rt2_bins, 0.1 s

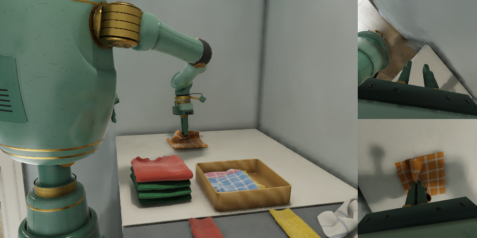R 518 -195 846, -12 -16 -98, -67 -71 20, 3. L 374 88 887, 30 0 -95, 91 -30 29, 30. Base. Camera -654 -786 1222, 86 46 -24, 47 -88 1

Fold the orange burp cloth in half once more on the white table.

0 128 129 127 128 128 128 245 128 128 128 128 128 128 186 128 128 128
